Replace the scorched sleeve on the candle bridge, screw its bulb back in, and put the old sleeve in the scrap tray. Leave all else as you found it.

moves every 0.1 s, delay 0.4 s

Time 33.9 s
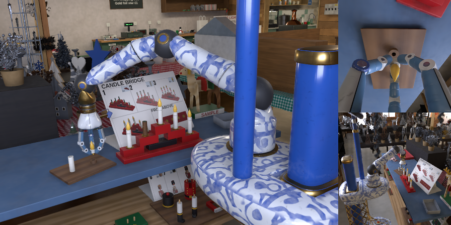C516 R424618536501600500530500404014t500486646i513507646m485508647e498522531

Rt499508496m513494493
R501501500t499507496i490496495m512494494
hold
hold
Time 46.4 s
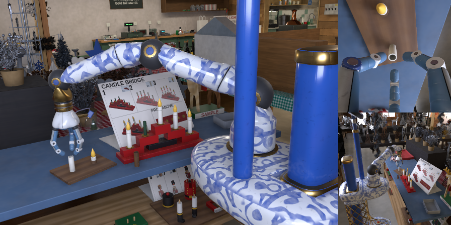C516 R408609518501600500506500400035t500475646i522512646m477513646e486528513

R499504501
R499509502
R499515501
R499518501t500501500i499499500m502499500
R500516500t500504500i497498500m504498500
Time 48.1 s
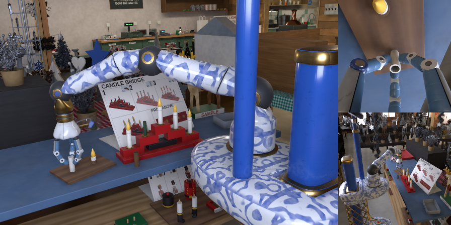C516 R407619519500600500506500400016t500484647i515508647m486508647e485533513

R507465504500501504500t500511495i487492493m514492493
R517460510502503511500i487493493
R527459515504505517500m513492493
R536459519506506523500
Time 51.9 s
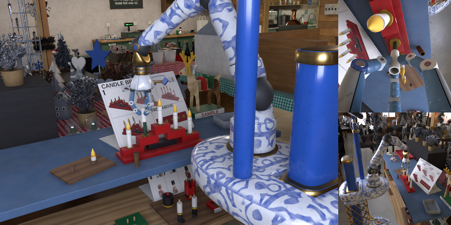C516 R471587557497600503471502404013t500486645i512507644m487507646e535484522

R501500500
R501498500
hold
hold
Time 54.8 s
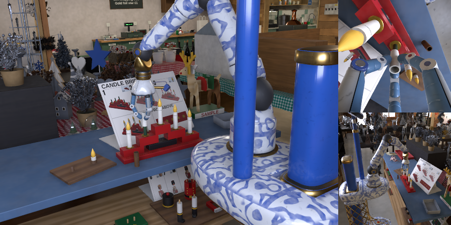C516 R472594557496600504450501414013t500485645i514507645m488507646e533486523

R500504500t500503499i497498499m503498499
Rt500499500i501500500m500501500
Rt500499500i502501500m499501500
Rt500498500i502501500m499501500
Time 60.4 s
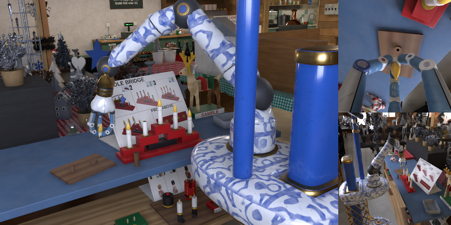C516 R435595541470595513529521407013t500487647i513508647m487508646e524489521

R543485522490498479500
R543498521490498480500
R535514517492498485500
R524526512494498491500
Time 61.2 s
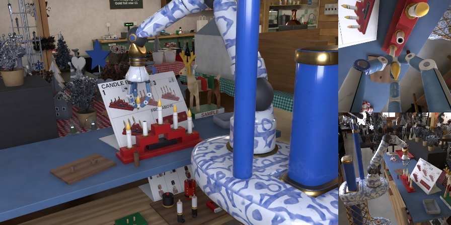C516 R470582556498600502538503408013t500487647i513508646m487508646e539485526

hold
R500500499
hold
R500504501
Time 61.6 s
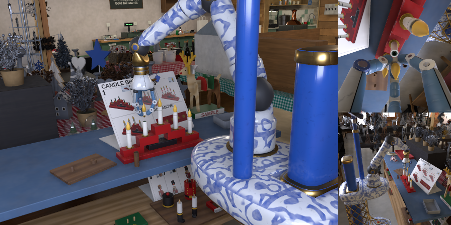C516 R472588557500600500539500408013t500487647i513508646m487508646e537487528

R500508501
R500509501
R500508500
R500507500
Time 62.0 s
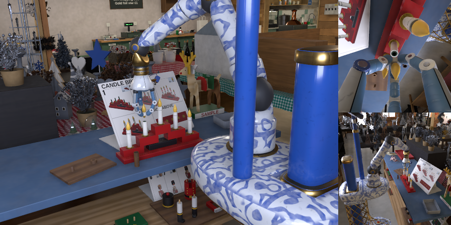C516 R472589557500600500539500408013t500487647i513508646m487508646e537487529

R500506500
R500503500
hold
hold
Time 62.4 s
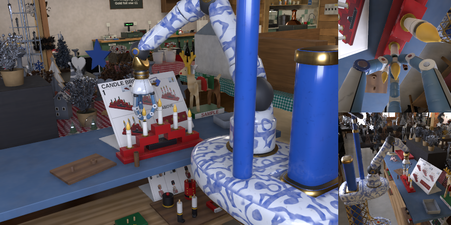C516 R472592558500600500539500408013t500487647i513508646m487508646e536488530

R500501500500525500500
R501501500501550499500
R501501499501558499500
R500501499501559499500
R500501499500559499500
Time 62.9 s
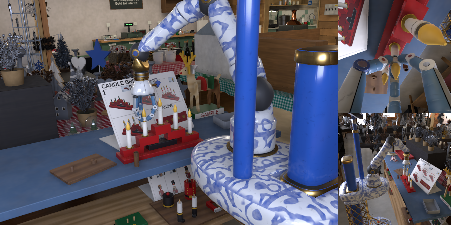C516 R472593558500600500539500408013t500487647i513507646m487508646e536488530

R500501499500559499500
R500501499500559499500
R500501499501559499500
R500502499501560499500
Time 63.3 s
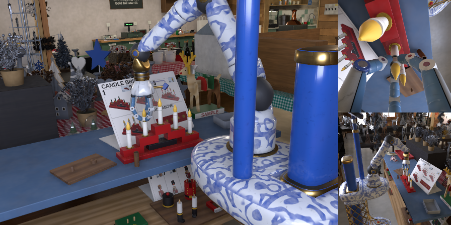C516 R472593558500600501459501409013t500487647i513507646m487508646e533487526

R500502499500559499500
R499501499500559499500
R499502499500560499500
R499502499501559499500e490500488
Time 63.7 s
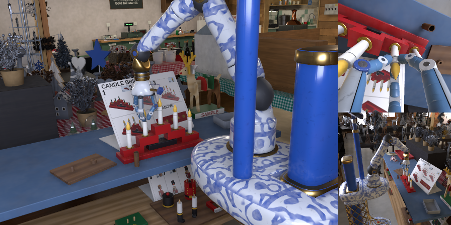C516 R472593557500600501401500486013t500487647i513507646m487508646e529486520

R499502500501559499500
R499502500501559499500
R499502500500559499500
R499502500500559499500
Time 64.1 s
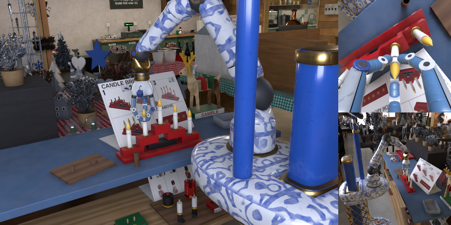C516 R472593557500600500428500569013t500487647i513507646m487508646e526486515

R499502500501559499500
R499502500501560499500
R499502500501560499500
R500502501501559499500
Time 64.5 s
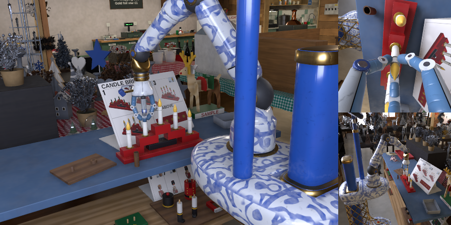C516 R472593557500600500508500600013t500487647i513507646m487507646e522486511

R500502501501559499500
R500502501500559499500
R500502500500555499500t500509496i489494495m512494494
R500502500501534499500t500503498i496498498m504498498
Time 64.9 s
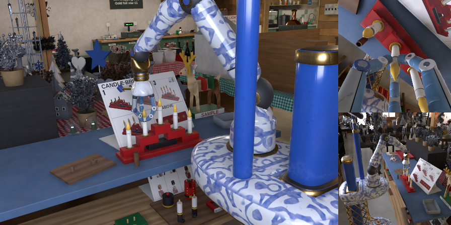C516 R472593557500600500584500555013t500487647i513507646m487508646e519487507

Rt500499500i501500500m499500500
R500501500500502500500t500499500i501501500m499500500
R500501500500496500500t500498500i501501500m498501500
R501500500500475500500t500498500i501501500m498501500
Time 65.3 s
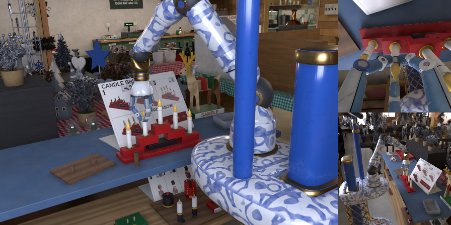C516 R472593557500600500597500477013t500487647i514507646m487508646e515488503

R501499500499453501500t500493500i505503500m495503500
R501499500499444501500t500493500i505503500
R500499500499442501500i503502500m497502500
R500499500499442501500
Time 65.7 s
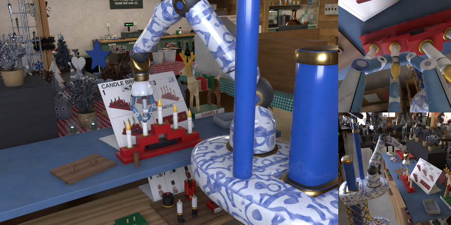C516 R472593557501600500598499480018t500484647i515508647m485509647e516488504

R500500500499442501500
R500500500499442501500
R500499500499442501500
R500499500499441501500
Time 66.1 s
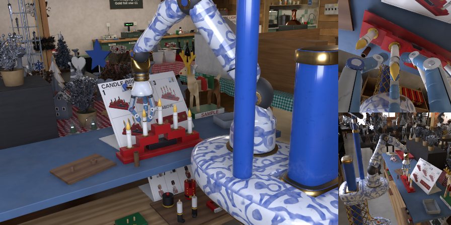C516 R472593557501600500579499561029t500477647i519511647m480511647e520487509

R500500500499441501500
R500500500499442501500
R500500500499442501500
R501500500499442501500
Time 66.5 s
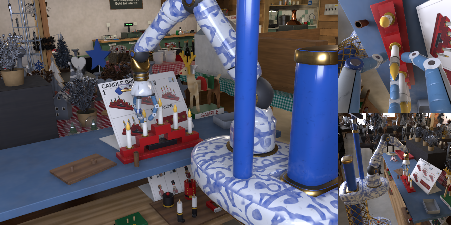C516 R472593557501600500513500599029t500477647i519511647m480511647e523486512

R500500500499442501500e505500506
R500500500499442501500
R500500499499442501500
R501500500499441501500
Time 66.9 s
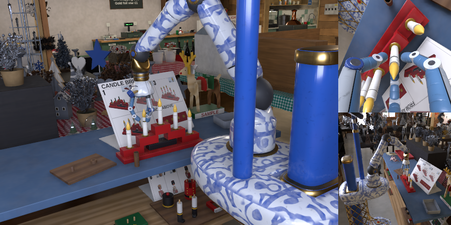C516 R472593557500600500423500564029t500477647i519511647m480511647e527486517

R500499500500441501500
R500499500500442501500
R501500501499442501500
R500500501499442501500
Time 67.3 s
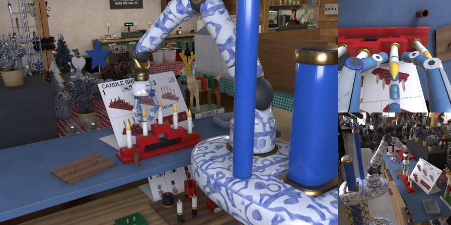C516 R472593557500600500400500491029t500477647i519511647m480511647e529486520

R500500500500442501500t500503500i497499500m503498500
R500500499500442501500t500506500i496498500m505497500
R500499500499446501500i496498500
R500499500499466500500t500506500i496497500m505497500
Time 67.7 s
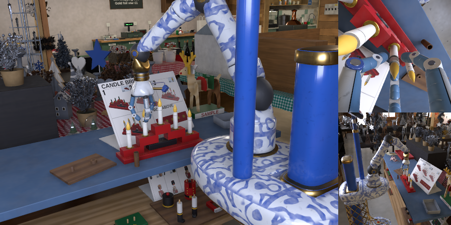C516 R472593557500600500455500411029t500477647i519511647m480511647e533487526

R500500500t500505500i496497500m505497500
Rt500506500i496497500m505497500
R500500500500500500500t500503498i497498498m503498498
Rt500507496i491495495m509495495
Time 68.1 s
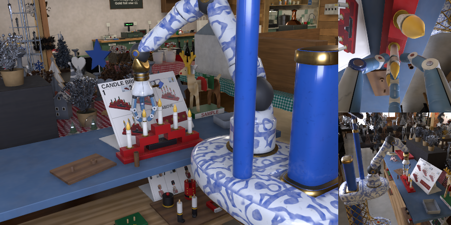C516 R472593557500600500535500406020t500483647i516509647m484509647e536488530

R501501500500504500500t500511493i486492491m514492490
R501500500501525500500t500512494i485491491m515491491
R500500500501547500500
R500499499500557499500i486492492
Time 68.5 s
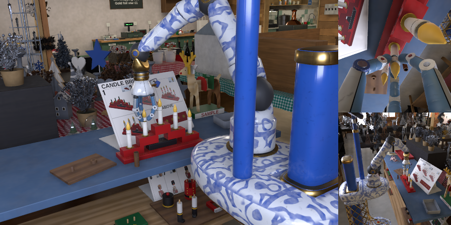C516 R472593557501600500539500408015t500485647i514508647m487508647e535488530

R500499500500559499500
R500500500501559499500
R500500499501558499500
R500500500500558499500
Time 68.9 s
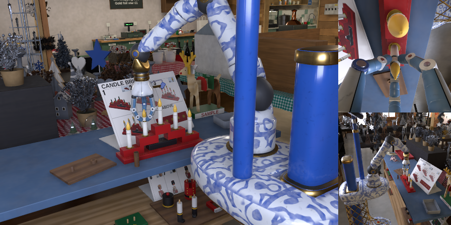C516 R472593557500600500480500402014t500485646i513507646m487507646e533487527

R500500500500558499500
R500500499501559499500
R500500500501559499500
R500500500500558499500
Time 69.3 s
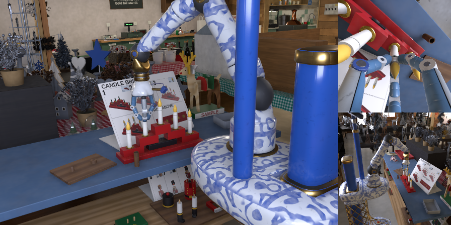C516 R472593558500600500411500455014t500485646i513507646m487507646e530486522

R500500500500558499500
R500500500501559499500
R500500500501558499500
R500500500501558499500
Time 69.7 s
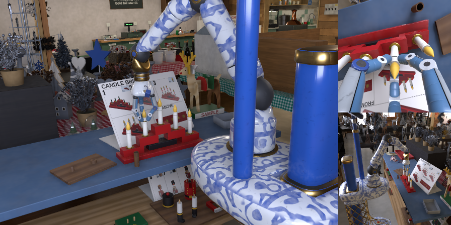C516 R472593557500600500409500541014t500485646i513507646m487507646e527486518

R500500500501559499500
R500500500501559499500
R500500500500558499500
R499500500500558499500
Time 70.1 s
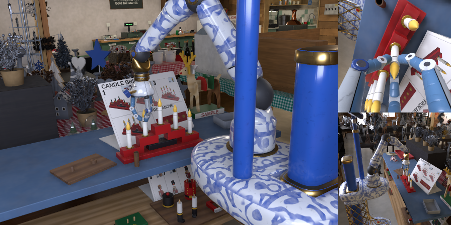C516 R472593557500600500476500597014t500485646i513507646m487507646e524486514

R500500500501559499500e490502487
R500500500501559499500
R500500500501554499500t500509496i490493495m511494494
R500500500501533499500t500503498i496498498m504498498
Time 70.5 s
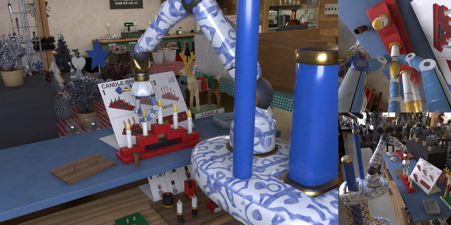C516 R472593557500600500561500579014t500485646i513508646m487507646e521487510

Rt500499500i501500500m499500500
R500500500500501500500t500499500i501501500m499500500
R500500500500495500500t500498500i501501500m498500500
R500500500500475501500t500498500i502501500m498501500
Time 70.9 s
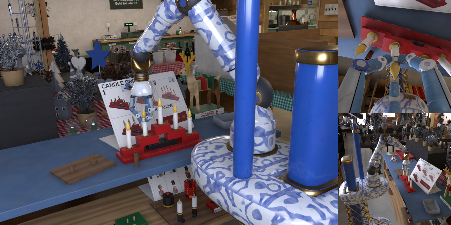C516 R472593557500600500598500518014t500485646i513508646m487508646e517488505

R500500500499453501500t500494500i505503500m495503500
R501500500499443501500
R500500500500442501500
R500500500500442501500
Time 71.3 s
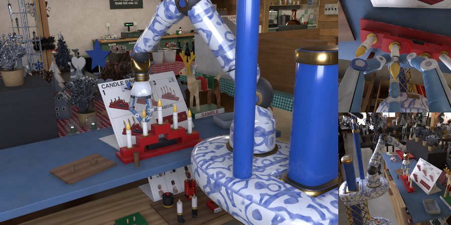C516 R472593557500600500594500533019t500483647i515509646m485508647e518487506

R500499500499442501500
R500499501499442501500
R500500501499442501500
R500500500499442501500
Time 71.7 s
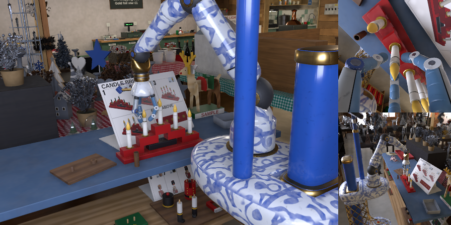C516 R472594557500600501535499594029t500478647i519512646m481511647e522486511

R501500500500441501500
R501500500500442501500
R500500500499442500500
R500500500499442500500
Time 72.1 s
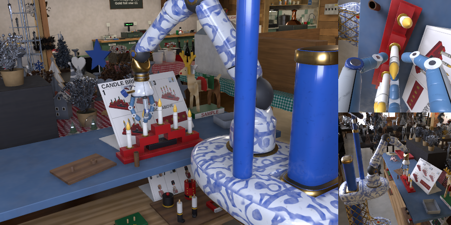C516 R472593557500600500458500591029t500477647i520512646m481511647e524486514

R500499500499441501500
R500499500499441501500
R500500500499442501500
R500500500500442501500
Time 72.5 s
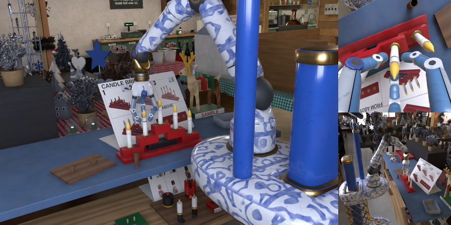C516 R472594557500600500401500513029t500477647i520512646m481511647e528486519

R501499500500442501500
R500499500499441501500e506502508
R500500500499441501500t500503500i498499500m503499500
R500500500499442501500t500505500i496497500m505497500
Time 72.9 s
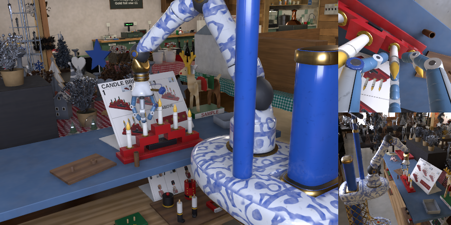C516 R472594557500600500428501431029t500478647i520512646m481511647e531487524

R501500500499446501500t500505500
R500500500500466501500t500505500i496497500m505497500
Rt500505500i496498500m505497500
Rt500505500i496498500m505497500
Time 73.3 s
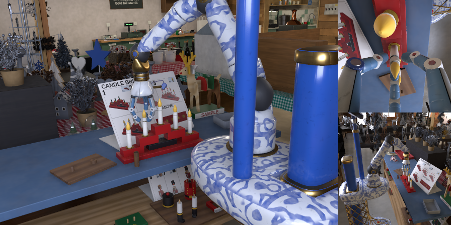C516 R472593557500600500510500400025t500480647i518511646m483510647e534488528

Rt500500499i498499500m500500499
R501500500500504500500t500505497i494497497m507496496
R501500500500525499500t500510495i489494493m513493492
R500500500500547499500t500513494i485492491m517490490
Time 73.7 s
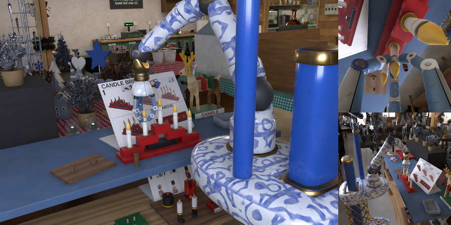C516 R472593557500600500539500408016t500484647i515508647m486508647e535488530

R500500500501557499500i486492492
R501499500501558499500
R501499500500559499500
R501500500500559499500i486493492
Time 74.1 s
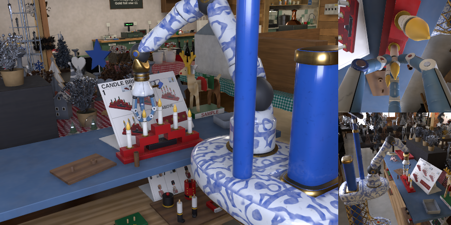C516 R472594557500600500502500400014t500485646i513507646m487507646e534488528

R501500500501558499500
R501500499501558499500
R500500499500559499500
R500500500500559499500
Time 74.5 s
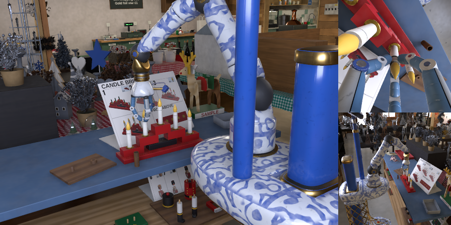C516 R472594558500600500423500436013t500486646i513507646m487507646e531487523

R500500500501558499500
R500500499501558499500
R500500499500558499500
R500500499500558499500
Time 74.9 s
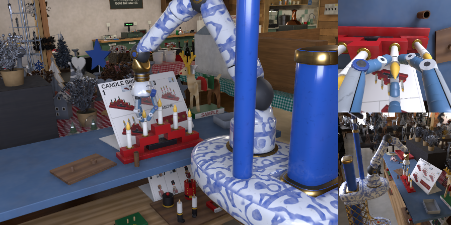C516 R472594557500600500402500521013t500486646i513507646m488507646e528486519

R500500500501558499500
R500500500501558499500
R500500500500559499500
R500500500500558499500
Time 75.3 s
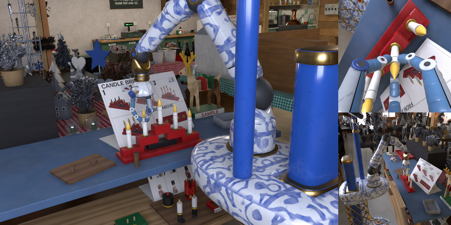C516 R472594557500600500455500589013t500486646i513507646m487507646e525486515

R500500500501558499500
R500500500501558499500
R500500500501559499500
R500500500501554499500t500509496i489495495m511492494e489503487
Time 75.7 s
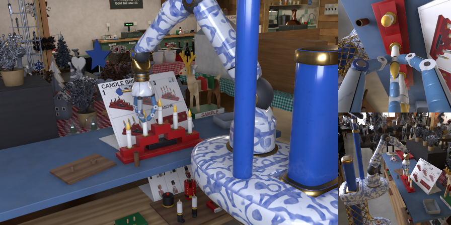C516 R472594557500600500542500591013t500486646i513507646m488507646e521487511

R500500500501533499500t500503499i496498498m504497498
R500500500500511500500t500499500i501500500m500501500
Rt500499500i501500500m499501500
R500500500500495500500t500498500i501501500m499501500
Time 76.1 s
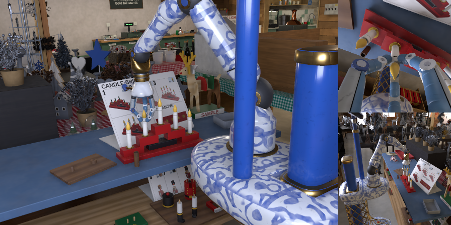C516 R472594557500600500596500526014t500486646i513507646m487507647e517488506

R500500500500474500500t500498500i502501500m498501500
R501500500500453501500t500494500i505503500m494503500
R501500500500444501500i505503500
R500500500499442501500i503502500m496502500
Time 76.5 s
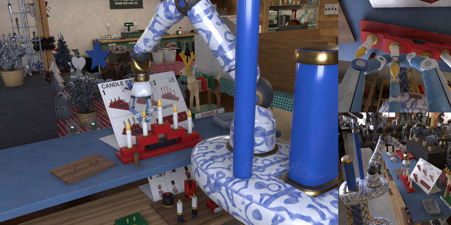C516 R472594557500600500598500519018t500484647i515508646m486509647e517488505

R500499501499442501500
R500499501499442501500t500499500
R500500500500442501500
R500500500500441501500
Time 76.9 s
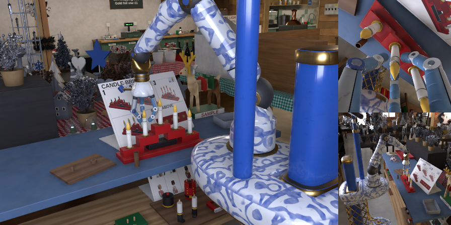C516 R472594557500600500564500577028t500478647i519511646m481511647e520487508

R501499500499441501500
R501499500499441500500
R500500500499442500500
R500500500499442501500
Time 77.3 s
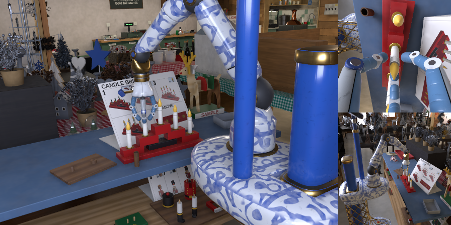C516 R472594557500600501469499595030t500477647i520511646m480511647e524486514

R500500500499442501500
R500500500499442501500
R500500500499442501500
R500499500500442501500
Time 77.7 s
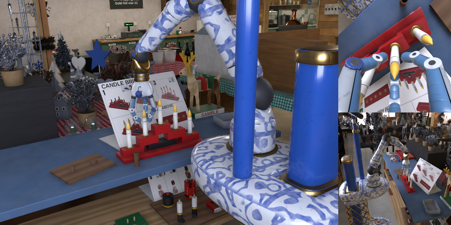C516 R472594557500600500406500535030t500477647i520511646m480511647e527486518

R500499500500442501500
R501500500499441501500
R500500500499441501500
R500500500499442501500t500503500i498499500m503498500
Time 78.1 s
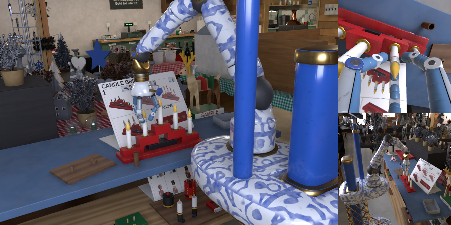C516 R472594557500600500414500448029t500478647i520511646m480511647e530486522

R500500500499442501500t500505500i496498500m505497500
R501499501500446501500t500505500e506502508
R500499500500467501500t500505500i496498500m505497499
R500500499500489500500t500505500i496498500m505497499
